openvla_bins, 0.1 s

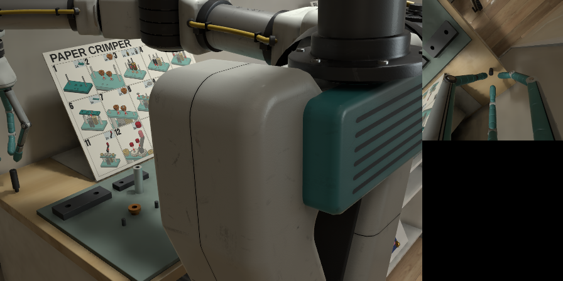R -416 29 938, 1 92 40, -92 -15 35, 30, tips 0 -21 199, 18 11 199, -18 11 199. Base. Camera 485, -1 -92 -40

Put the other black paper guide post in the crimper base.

128 130 128 128 122 126 43 128 128 128 128 128 128 128 128 128 128 128 128
